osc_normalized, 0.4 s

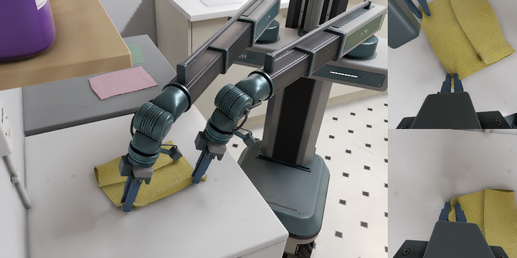R 890 -269 17, 23 -26 -94, -73 -68 1, 14. L 742 -149 17, 17 -30 -94, -85 -52 1, 6. Camera 1351 100 675, -73 -31 -61, -39 92 0

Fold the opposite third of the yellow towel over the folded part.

[-0.008, -0.008, 0.006, 0.005, -0.007, -0.002, 0.91, -0.006, -0.004, 0.001, 0.000, 0.000, -0.001, 0.82]
